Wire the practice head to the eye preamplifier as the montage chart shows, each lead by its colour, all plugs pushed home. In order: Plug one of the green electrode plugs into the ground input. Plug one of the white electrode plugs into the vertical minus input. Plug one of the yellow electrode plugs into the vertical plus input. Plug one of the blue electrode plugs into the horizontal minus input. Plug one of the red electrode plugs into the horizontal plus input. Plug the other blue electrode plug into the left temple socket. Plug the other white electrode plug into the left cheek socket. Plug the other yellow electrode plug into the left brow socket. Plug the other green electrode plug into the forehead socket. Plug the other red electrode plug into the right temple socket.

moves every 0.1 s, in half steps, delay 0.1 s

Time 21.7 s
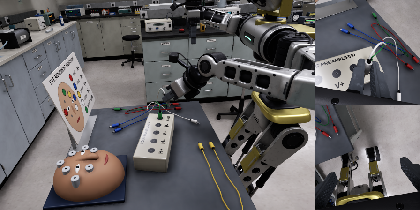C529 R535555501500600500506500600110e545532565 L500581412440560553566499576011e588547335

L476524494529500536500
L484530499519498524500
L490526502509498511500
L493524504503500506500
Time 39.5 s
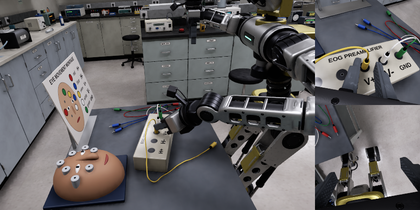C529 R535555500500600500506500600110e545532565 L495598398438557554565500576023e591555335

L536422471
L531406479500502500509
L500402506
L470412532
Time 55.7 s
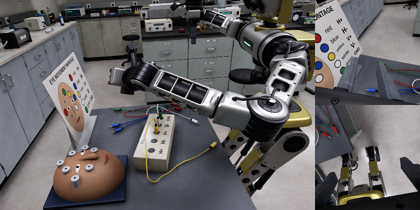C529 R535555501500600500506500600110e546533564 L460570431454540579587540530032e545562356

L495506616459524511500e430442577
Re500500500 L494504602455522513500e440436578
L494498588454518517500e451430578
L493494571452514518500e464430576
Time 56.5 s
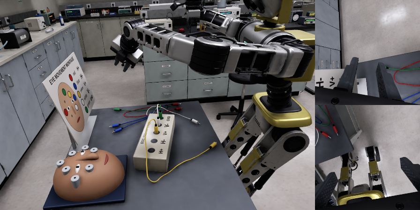C529 R535555501500600500506500600110e546533564 L458571464460579546575557466032e528533386

L518514423423520512500e510452518
L515502420429518508500e512456517
L512494423436514506500e513460515
L509486429444510504500
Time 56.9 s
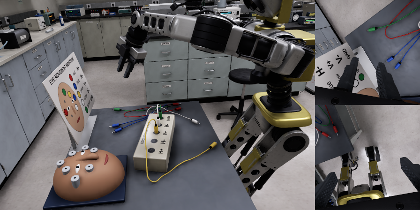C529 R535555501500600500506500600110e546533564 L461573448456590504563534430032e531524389

L508482436451506503500
L507480443458504501500
L506482453467502499500
L505484466476500499500
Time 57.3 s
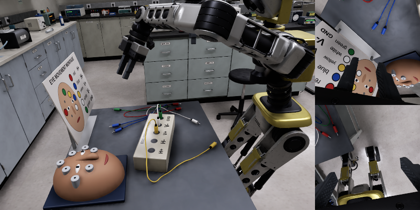C529 R535555501500600500506500600110e546533564 L463569434454585475558509419032e533519391

L504488479483500500500
L503492489490500502500
hold
hold
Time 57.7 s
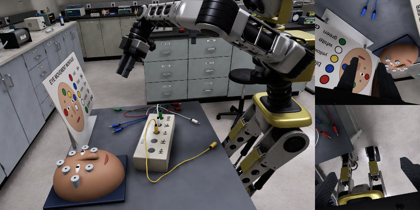C529 R535555501500600500506500600110e546533564 L463566430453582466558500419032e533517392

hold
Re500492503 L501514501e494496497
L504532501e491500497
L504550501
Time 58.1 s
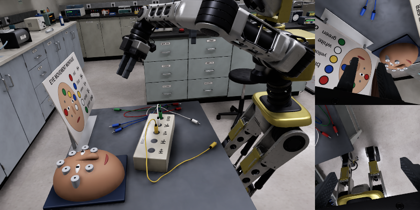C529 R535555501500600500506500600110e546532564 L464568430453582466558500419032e533517392

L501566501
L500582500
L500596500501500499500
L497602497
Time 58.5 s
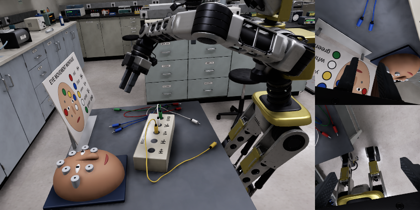C529 R535555501500600500506500600110e546532565 L464587430454582466559500419032e529524391

L493598496
L491582495
L490564493500500500500
L490548490
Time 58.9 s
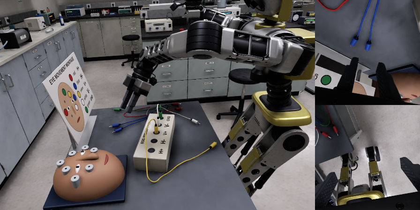C529 R535555501500600500506500600110e546532565 L462605429454582466559500419032e526533392

L490536490
L494518494
L499506499
L500500500
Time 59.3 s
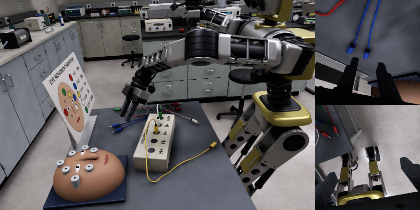C529 R535555501500600500506500600110e546532565 L461610428454582467559500419032e525536393

hold
Re500492503 L499502499500500500492e497494503
L490516493
L480532486500498500500
L477538486
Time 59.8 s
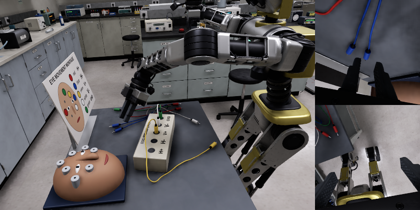C529 R535555501500600500506500600110e546531565 L459613426454582466559500419024e524538394

L480530489
L486524492
L491520492
L494514494
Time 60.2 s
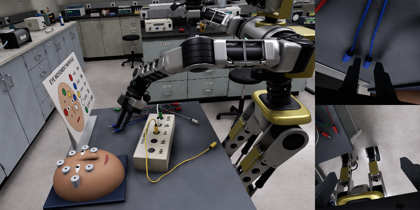C529 R535555501500600500506500600110e546531565 L455619424454582466559500420024e524542395

L496512496
L497506497
L499502499
hold
L499502499499500501476
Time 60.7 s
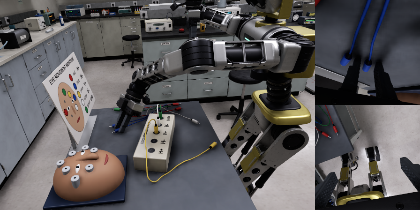C529 R535555501500600500506500600110e546531565 L455620424454582466559500419024e524543395

hold
hold
hold
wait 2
L500484500504498498500
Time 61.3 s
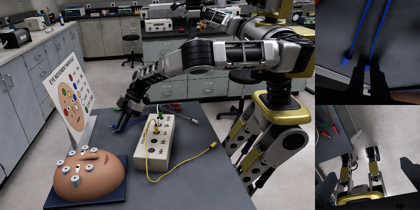C529 R535555501500600500506500600110e546531565 L455620424454582466559500419012e524543395

L501464501510496498500
L506444500525494496500
L511434497541490492500
L518426487552488486500
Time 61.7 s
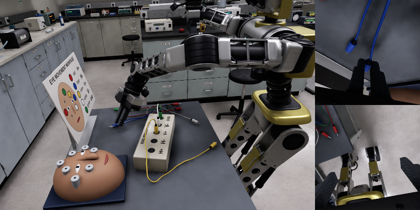C529 R535555501500600500506500600110e546531565 L456610424458588479563512424012e526537386

L525424477556486484500
L533430462557484480500
L541440451556484476500
L547454442554484474500
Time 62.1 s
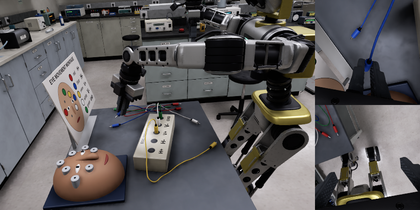C529 R535555501500600500506500600110e546531565 L463595416471595513574531440011e537536366

L554466438553482470500
L559478435551484466500
L559484435550484465500
L556488435549486463500
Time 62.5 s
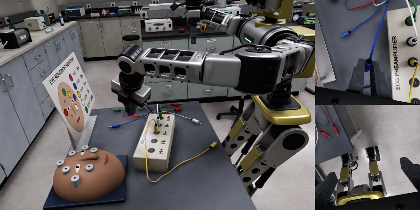C529 R535555501500600500506500600110e546531565 L475589402489588546588531463011e549542352

L556486435547488459500
L556482435544490456500
L555482439541490456500
L541512462534494461500e503520500
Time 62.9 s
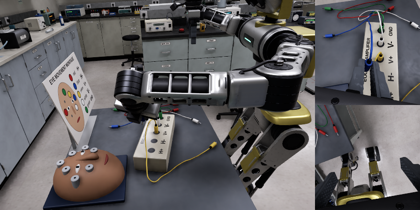C529 R535555501500600500506500600110e546531565 L485586390506571570596515477011e554546348

L528544488526496470500e489524506
L513556507515500481500
L505550510
L502540510
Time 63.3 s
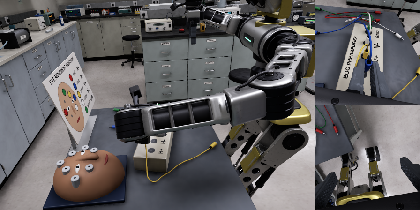C529 R535555501500600500506500600110e546531565 L490595388516556581598500480011e552552349

L502530507
L502516504
hold
L500500500
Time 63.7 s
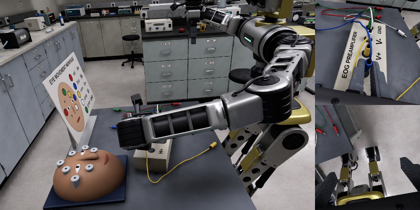C529 R535555501500600500506500600110e546531565 L491599389516557581598500480011e552553349

hold
hold
L500504500
L499508501
L499512501
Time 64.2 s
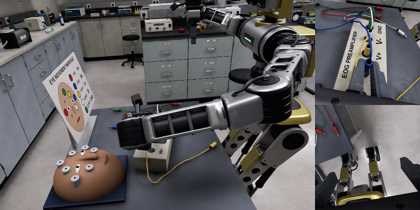C529 R535555501500600500506500600110e546531565 L491599389516557581598500480011e552553349

L499512501
L500514500
L501512499
L500510500
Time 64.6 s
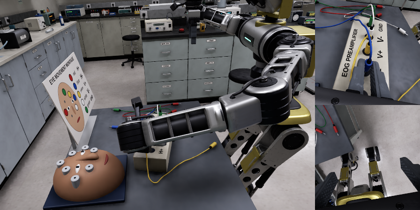C529 R535555501500600500506500600110e546531565 L491602389516557581598500480011e552554350

hold
hold
hold
L500518500
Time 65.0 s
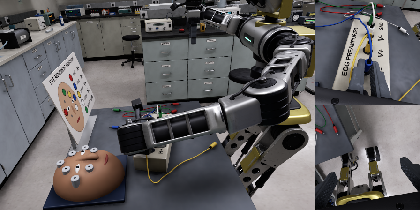C529 R535555501500600500506500600110e546531565 L491603389516557581598500480011e552555350

L500532500
L500538500
L500536500
L500538500
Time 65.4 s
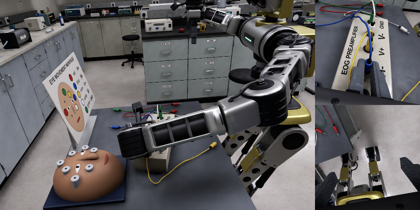C529 R536555501500600500506500600110e546531565 L491604389516555582598501480012e551556351

hold
hold
L500516500
L500498500
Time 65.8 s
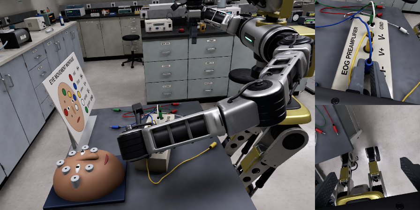C529 R536555501500600500506500600110e546531565 L491604389516554583598501480012e551556351

L499494501
hold
L499494499
hold
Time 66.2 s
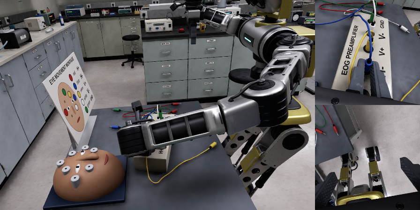C529 R535555501500600500506500600110e546531565 L490604389517557580598499480011e551555350

L499494499501498501515
L499494499501498501512
L501496499500500500500
L500502500
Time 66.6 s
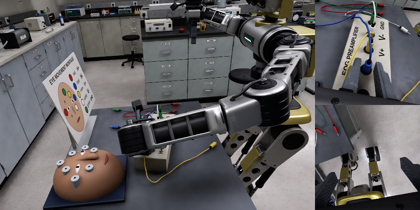C529 R535555500500600500506500600110e546531565 L490603389516557581598500481023e552555350

L499500499
L497486489
L495470476
L495454465
